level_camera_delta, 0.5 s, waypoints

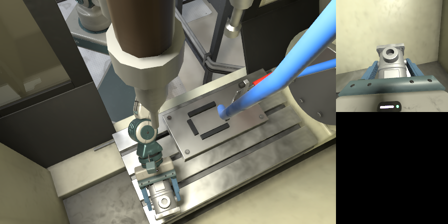R -13 854 104, 26 57 -78, -95 1 -31, 78. Camera 943, 0 91 42, 100 0 0

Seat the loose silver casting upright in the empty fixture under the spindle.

R552451584500435500490
